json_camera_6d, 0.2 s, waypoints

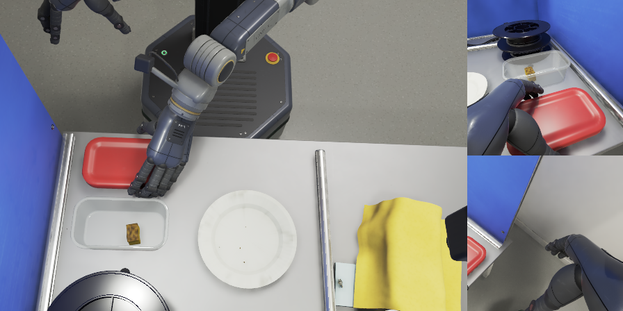R -242 -208 810, 1 44 90, -99 12 -4, 96, tips 15 -12 123, 21 106 124, 4 106 125, -13 107 122, -28 104 102. L -178 8 903, -61 33 72, 1 -91 42, 96, tips 15 16 121, 21 -109 122, 4 -110 124, -13 -111 119, -28 -108 100. Camera 877, 8 -38 -92
{"right": {"position": [-0.242, -0.208, 0.810], "rotation": [0.125, 0.890, -0.438, -0.992, 0.118, -0.043], "gripper": 0.096, "thumb": [0.015, -0.012, 0.123], "index": [0.021, 0.106, 0.124], "middle": [0.004, 0.106, 0.125], "ring": [-0.013, 0.107, 0.122], "little": [-0.028, 0.104, 0.102]}, "left": {"position": [-0.178, 0.008, 0.903], "rotation": [-0.792, -0.261, -0.551, 0.009, -0.908, 0.418], "gripper": 0.096, "thumb": [0.015, 0.016, 0.121], "index": [0.021, -0.109, 0.122], "middle": [0.004, -0.110, 0.124], "ring": [-0.013, -0.111, 0.119], "little": [-0.028, -0.108, 0.100]}}

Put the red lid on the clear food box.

{"right": {"position": [-0.241, -0.208, 0.809], "rotation": [0.125, 0.890, -0.439, -0.992, 0.118, -0.043], "gripper": 0.096, "thumb": [0.015, -0.012, 0.123], "index": [0.021, 0.106, 0.124], "middle": [0.004, 0.106, 0.125], "ring": [-0.013, 0.107, 0.122], "little": [-0.028, 0.104, 0.102]}, "left": {"position": [-0.178, 0.008, 0.902], "rotation": [-0.792, -0.261, -0.552, 0.008, -0.909, 0.418], "gripper": 0.096, "thumb": [0.015, 0.013, 0.123], "index": [0.021, -0.104, 0.124], "middle": [0.004, -0.104, 0.125], "ring": [-0.013, -0.107, 0.121], "little": [-0.028, -0.102, 0.104]}}
